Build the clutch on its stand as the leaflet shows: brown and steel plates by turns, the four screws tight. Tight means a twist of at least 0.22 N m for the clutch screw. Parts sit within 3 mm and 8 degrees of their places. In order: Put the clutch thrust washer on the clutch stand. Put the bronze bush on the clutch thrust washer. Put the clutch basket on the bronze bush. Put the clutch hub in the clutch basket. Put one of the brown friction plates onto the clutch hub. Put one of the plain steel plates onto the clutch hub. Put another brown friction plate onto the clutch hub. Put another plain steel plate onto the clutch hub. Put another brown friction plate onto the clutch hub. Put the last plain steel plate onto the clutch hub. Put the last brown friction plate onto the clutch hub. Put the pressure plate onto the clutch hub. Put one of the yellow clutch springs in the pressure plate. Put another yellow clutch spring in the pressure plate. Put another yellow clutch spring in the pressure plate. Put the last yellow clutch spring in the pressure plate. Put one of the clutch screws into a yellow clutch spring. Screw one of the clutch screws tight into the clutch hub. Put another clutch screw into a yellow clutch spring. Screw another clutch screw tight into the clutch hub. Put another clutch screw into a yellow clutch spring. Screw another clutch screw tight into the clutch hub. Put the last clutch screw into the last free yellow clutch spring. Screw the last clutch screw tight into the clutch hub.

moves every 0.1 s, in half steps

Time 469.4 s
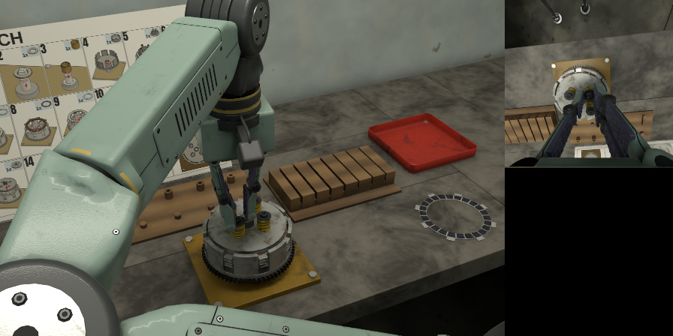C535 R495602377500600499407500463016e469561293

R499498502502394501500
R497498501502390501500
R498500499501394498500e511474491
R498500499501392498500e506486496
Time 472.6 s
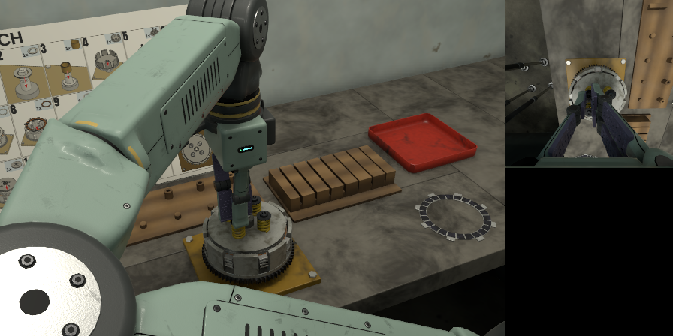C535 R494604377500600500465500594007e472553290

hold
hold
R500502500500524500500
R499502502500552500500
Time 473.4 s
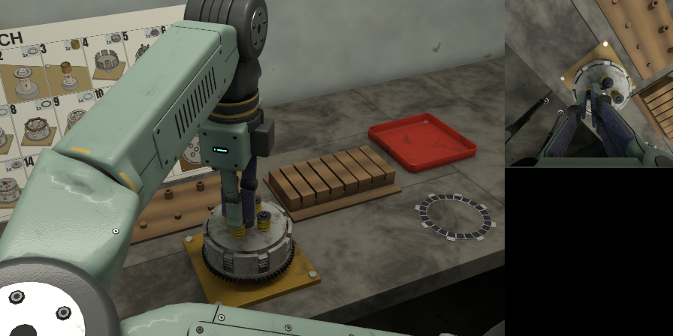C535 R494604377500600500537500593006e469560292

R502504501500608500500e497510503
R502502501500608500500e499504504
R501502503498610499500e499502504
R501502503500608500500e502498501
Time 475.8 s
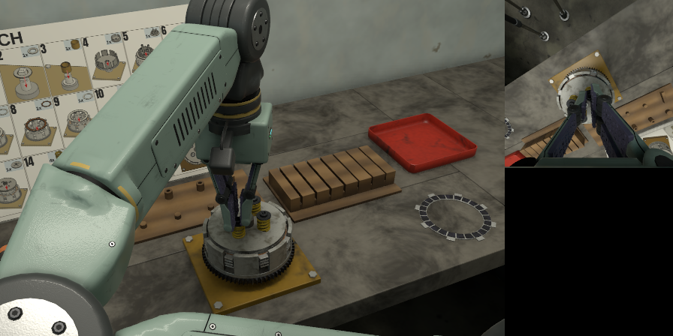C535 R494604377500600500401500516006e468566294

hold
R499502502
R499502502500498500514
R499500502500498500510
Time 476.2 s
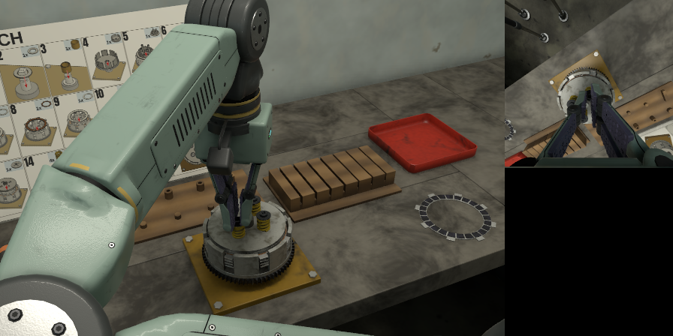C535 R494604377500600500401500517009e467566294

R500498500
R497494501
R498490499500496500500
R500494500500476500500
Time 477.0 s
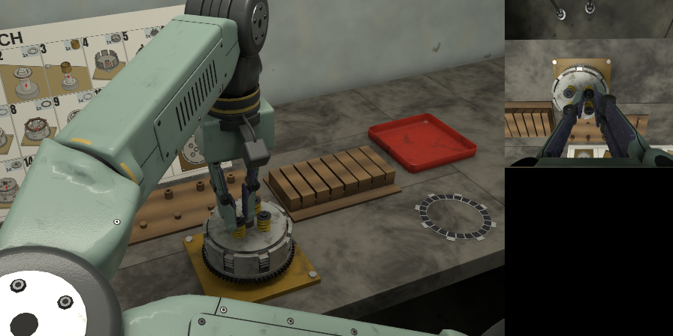C535 R494602377500600500411500455016e469559292

R501500503500392500500
R500498500500394500500
R499500497500390500500e510482491
R498500499500394500500e501506498
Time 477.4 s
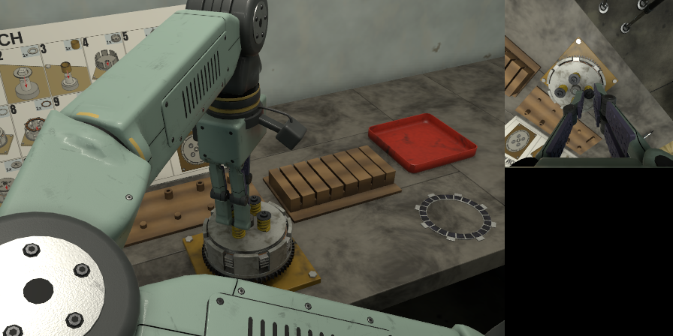C535 R494603377500600500470500405016e472551290

R499500502500394500500e501504498
R499500502500392500500e498500499
R500500500500392500500e501496498
R500500500500392500500e501498498
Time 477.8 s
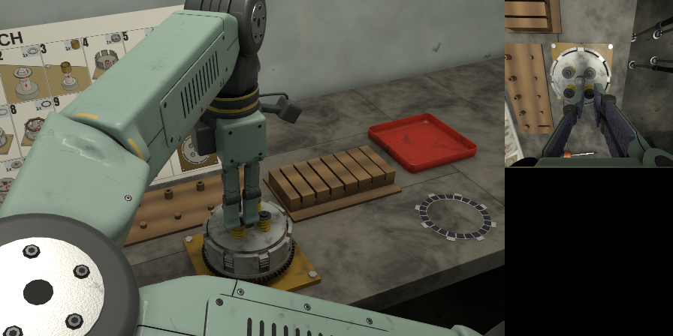C535 R494603377500600500547500412016e472552290

R498500499500390500500e501496496
R500498500500392500500e496506499
R500500500500392500500e501498498
R500502500500392500500e500504500
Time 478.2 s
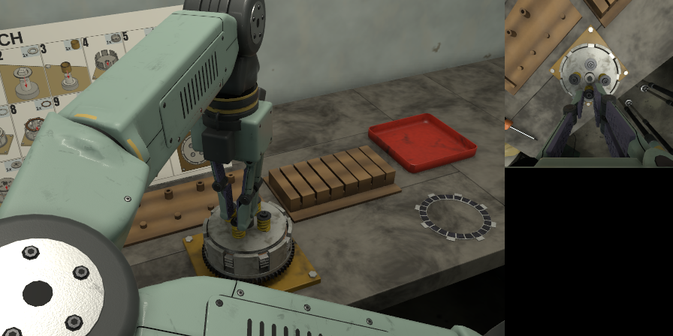C535 R494602378500600500596500473016e472552290

R499500497500392500500e501500498
R501500498500394500500e498504499
R500500500500392500500e502496501
R502500501500392500500e500500500
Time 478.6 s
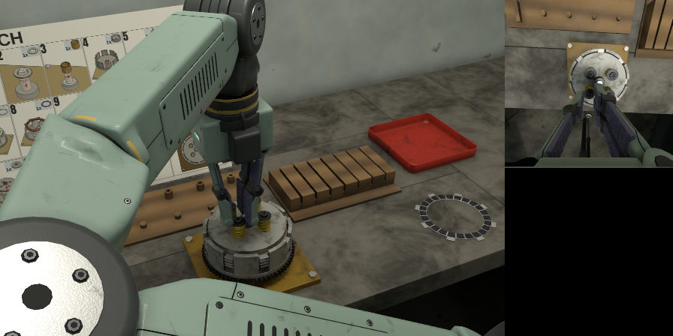C535 R494602377500600500586500550016e472552290

R501500498500392500500e497506501
R501500498500394500500e500502500
R501500498500392500500e500500500
R501500498498392499500e502494501
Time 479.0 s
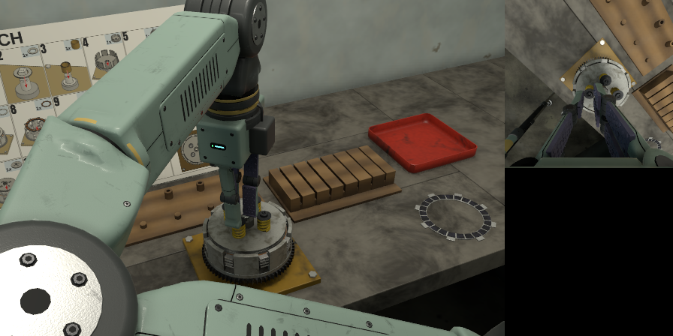C535 R494602377500600500524500597016e472552290

R500500500500396500500e502496501
R500500500500412500500e499504502
R502500501500434500500
R500502500500464500500
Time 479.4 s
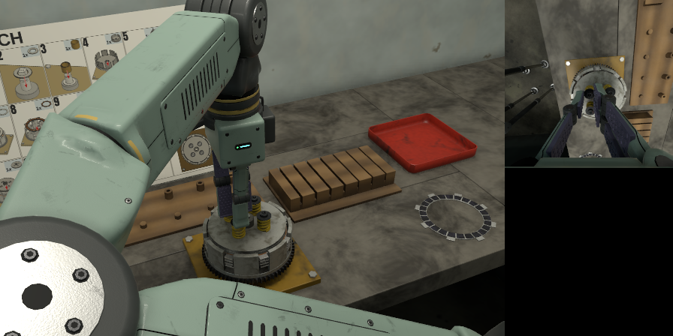C535 R494602377500600500467500595016e473551290

R500506500
R500508500
R500506500500500500484
R500504500
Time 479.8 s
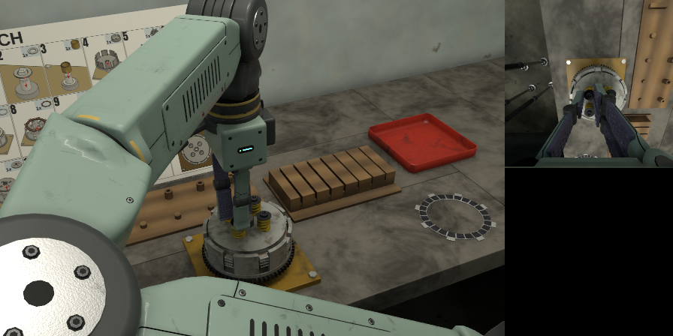C535 R494604377500600500465500594013e473551289

R500504500
hold
hold
hold
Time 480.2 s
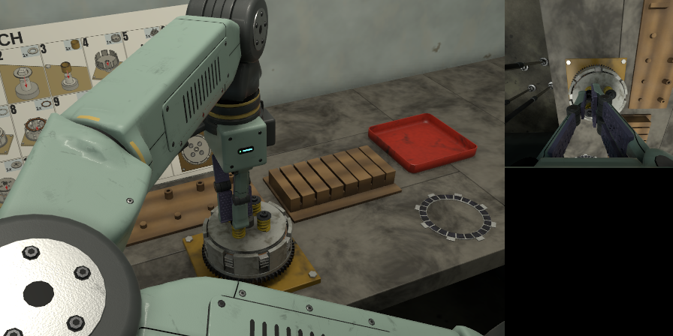C535 R494604377500600500465500594008e473551289

hold
hold
R500502500500524500500
R500502500500552500500
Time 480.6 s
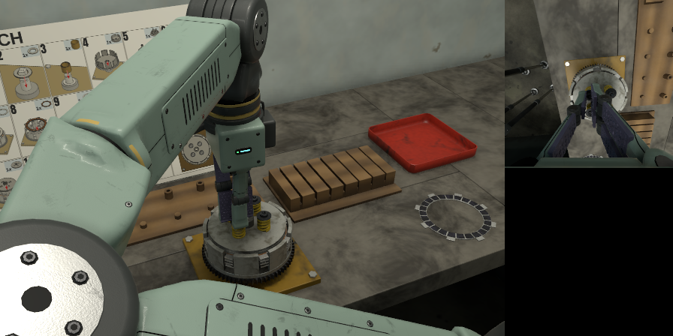C535 R494604377500600500476500597007e472552289

R500502500498580499500e484540511
R499502502498598499500
R499502502500606500500
R499502502500610500500e494518504
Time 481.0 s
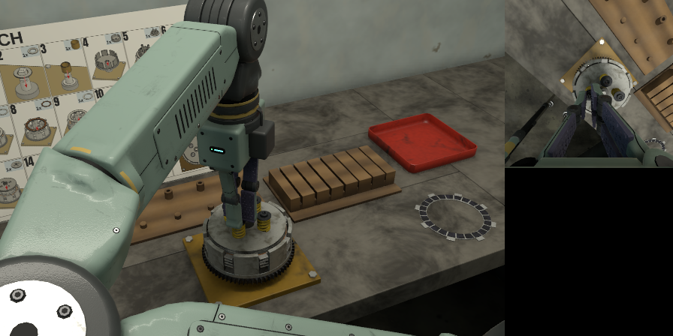C535 R494604377500600500545500589007e469560292

R500502500500608500500e497510503
R500502500500610500500e498504499
R500502500500608500500e498504499
R502502501500608500500e500496500
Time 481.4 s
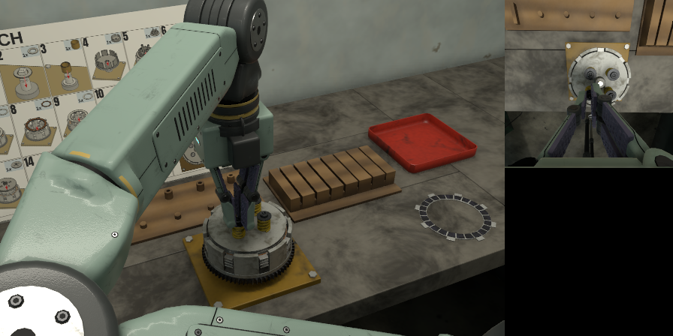C535 R494604377500600500596500529007e469561292

R499502502500606500500e500500500
R499502502498608499500e502496501
R500502500498608499500e499502502
R502502501500608500500e497508503
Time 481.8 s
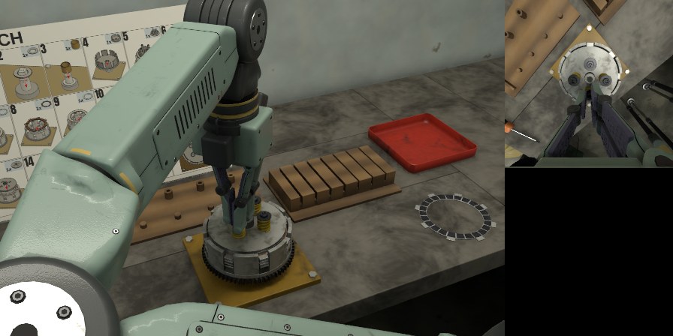C535 R494604377500600500588500452007e469561292

R502502501500606500500e500502500
R502502501500610500500e500502500
R502500501500608500500e501496498
R502500501498608499500
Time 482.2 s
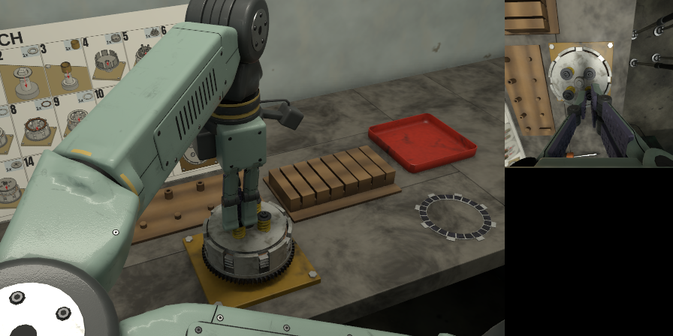C535 R494604377500600500525500403007e469561292

R502500501498606499500e500500500
R501502498501606498500e501500498
R501502498501606498500e502494494
R500500500500606500500e500502500
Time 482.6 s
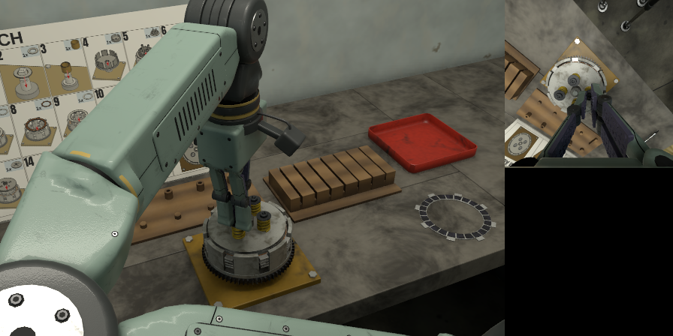C535 R494604377500600500449500414007e469561292

R500500500500610500500e503494499
R500500500500608500500e499502502
R501500498500608500500
R503500499500606500500e494518506
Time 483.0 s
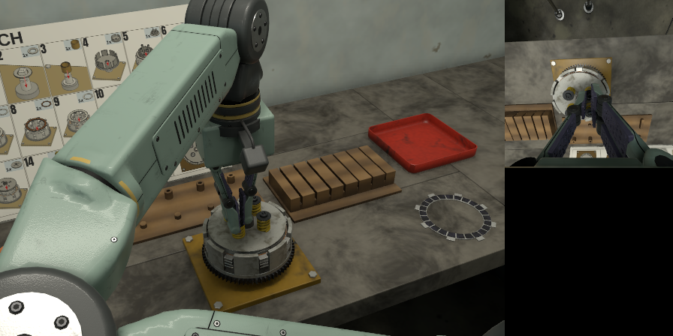C535 R494604377500600500403500477007e468563293

R501500498500588500500e500496500
R501500498500566500500
R500500500500536500500
R500500500
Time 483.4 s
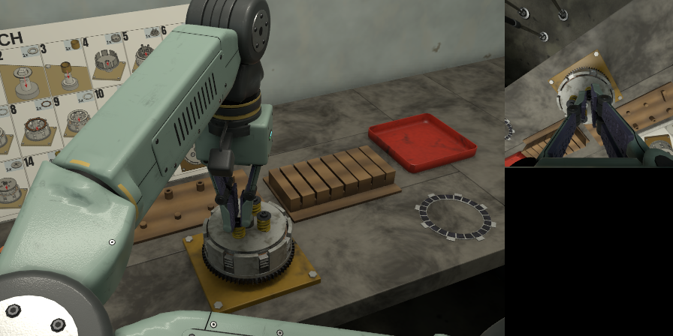C535 R494604377500600500401500517007e468564293

hold
hold
R500498500498500499514
R501496498498500499509
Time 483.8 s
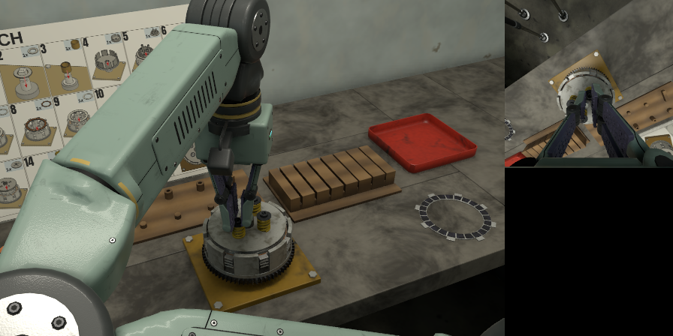C535 R494604377500600500401500517012e468564293

R501494498
R498492499500496500500
R499494502500476500500
R499498502500450500500
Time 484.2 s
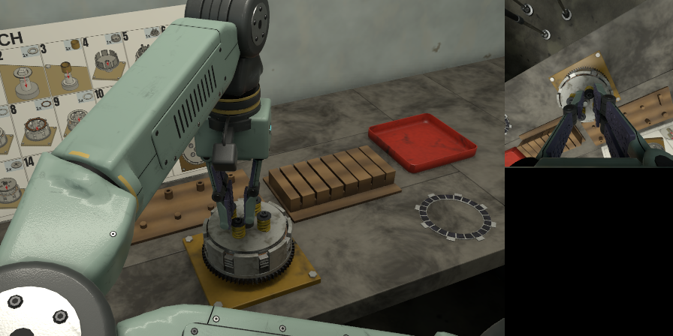C535 R494603377500600500400500505016e468562293

R500500500500422500500e513466487
R500500500500402500500
R499498502500394500500
R499498502502392501500
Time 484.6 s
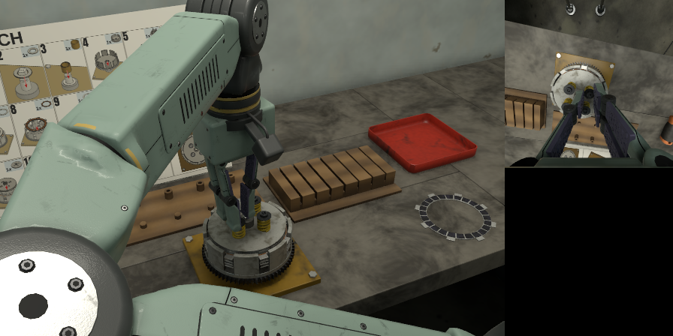C535 R494602377500600500422500438016e471554291

R500500500502392501500e506482494
R500500500500394500500e503494497
R499502502501392498500e500502500
R500500500500394500500e497508501
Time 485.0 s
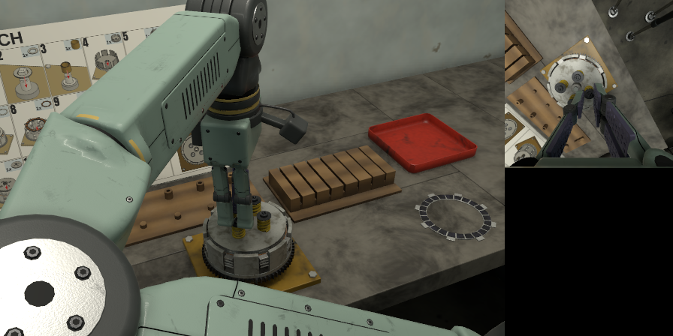C535 R494603377500600500489500401016e473552290

R500500500500392500500e498502499
R500500500500390500500e500500500
R500500500500394500500e501496498
R500500500500392500500e501500498
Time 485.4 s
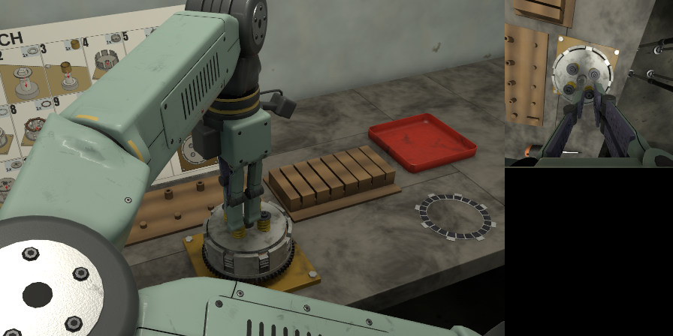C535 R494603377500600500564500423016e472552290

R499500497500392500500e501496496
R499500497500394500500e496508499
R501500498500392500500e501498498
R500502500500390500500e500502500
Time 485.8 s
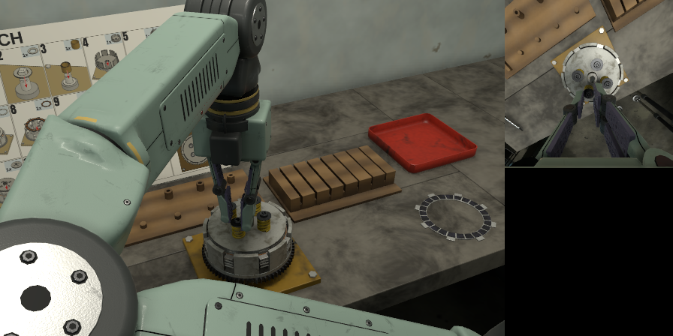C535 R494603377500600500600500493016e472552290

R500500500500394500500e500500500
R500500500500394500500e497506501
R500500500500392500500e503496499
R500498500500392500500e501500498
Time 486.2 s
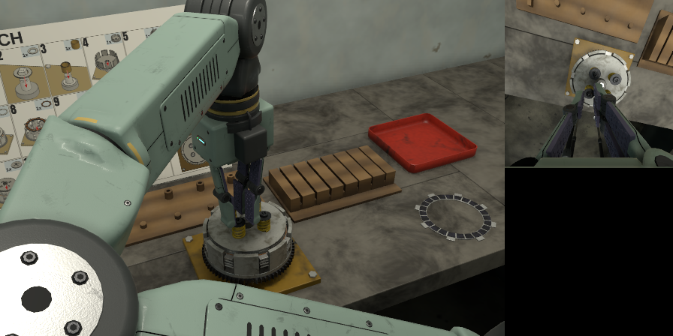C535 R494603377500600500575500566016e472552290

R501498498500392500500e503494499
R501500498500394500500e500498500
R501500498500390500500e497504501
R500500500500396500500e500502500
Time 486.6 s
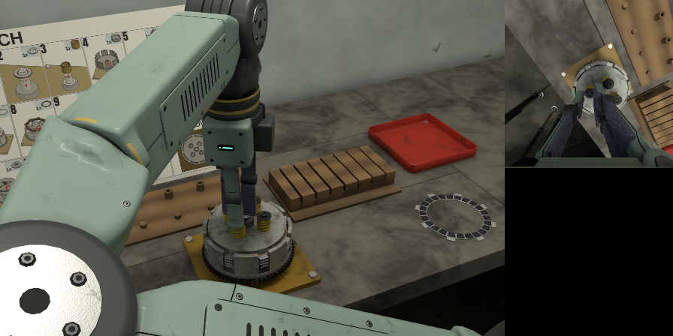C535 R494602377500600500504500600016e472552290

R502500501500412500500e504494499
R502500501500436500500e497510503
R500504500500464500500
R499508502
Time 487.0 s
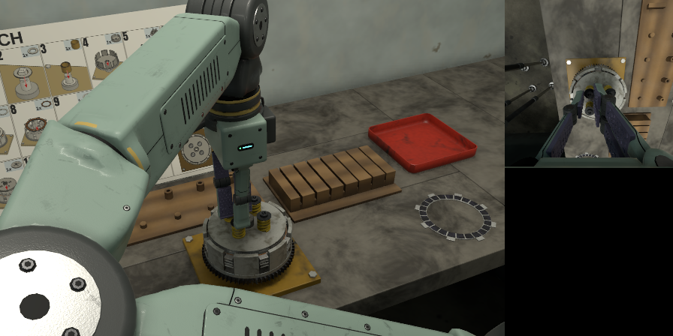C535 R494603377500600500465500594016e472553290

R499508502500498500500
R499504502500500500484
R500504500
hold
